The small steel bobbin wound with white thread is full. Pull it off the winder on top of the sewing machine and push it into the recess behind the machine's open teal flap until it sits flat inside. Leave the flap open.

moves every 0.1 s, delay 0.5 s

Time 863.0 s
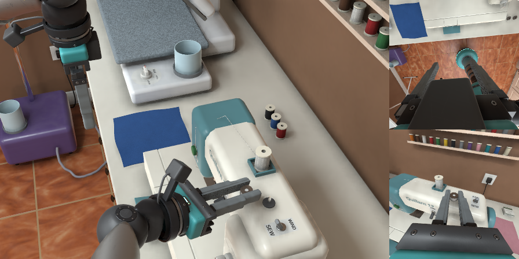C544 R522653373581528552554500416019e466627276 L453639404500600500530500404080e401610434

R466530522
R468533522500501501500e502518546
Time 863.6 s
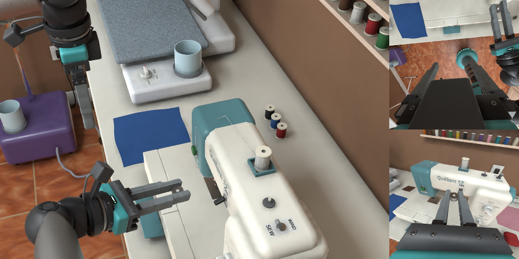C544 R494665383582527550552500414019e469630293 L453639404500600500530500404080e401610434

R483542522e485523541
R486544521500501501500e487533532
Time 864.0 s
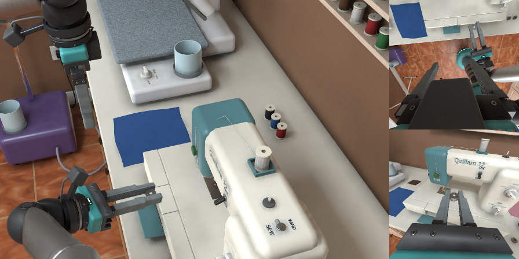C544 R481681393583527549551500414019e468635314 L453639404500600500530500404080e401610434

R495541515e485530519
R498535512e486522515
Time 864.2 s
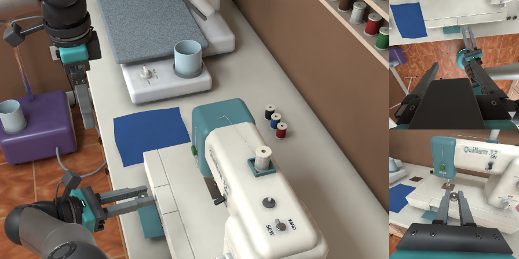C544 R478687396583527548550500413019e464637326 L453639405500600500530500404080e401610434

R500527507500500501500e489514511
R500518504
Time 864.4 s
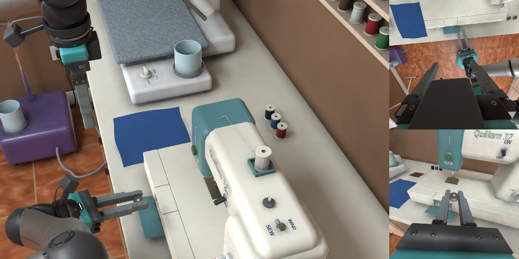C544 R474699402584527547549500413019e461644333 L453639405500600500530500404080e401611434

R500509502
R500504501
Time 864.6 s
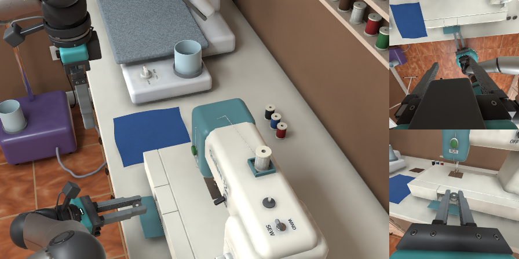C544 R473706405584527546548500412019e457652338 L453639405500600500530500404080e401611434

hold
hold
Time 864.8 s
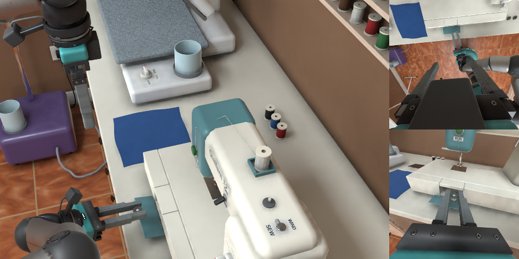C544 R472717409585527546548500412019e454657342 L453639404500600500530500404080e401610434

hold
R506501504500501500500
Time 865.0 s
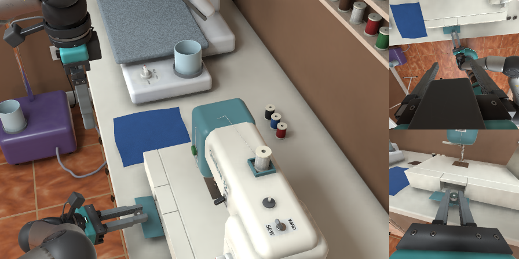C544 R472721410585527546547500412019e452659343 L453639405500600500530500404080e401610434

R512502508500502500500
R517505510
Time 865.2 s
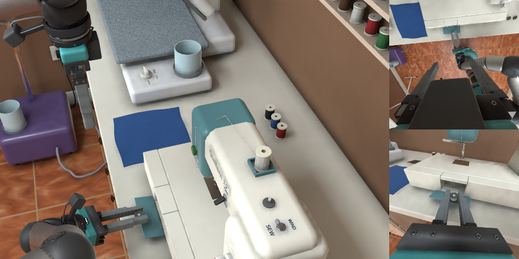C544 R472722410585527546547500412019e452660343 L453639404500600500530500404080e401610434

R519508511e498503501
R520508510e497503503
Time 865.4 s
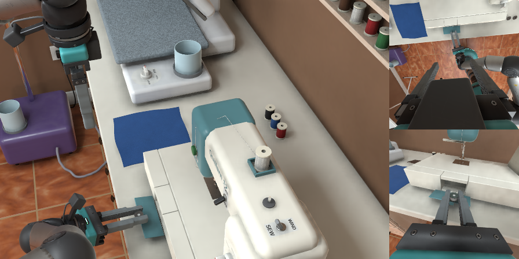C544 R472722410585528546548500412019e452660343 L453639404500600500530500404080e401610434

R518506510
R515505507
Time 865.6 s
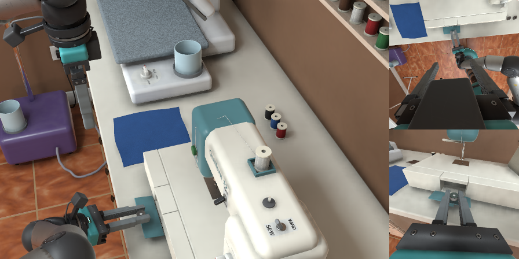C544 R473722411585527545547500412019e452660344 L453639404500600500530500404080e401610434

R511503506
R507503504
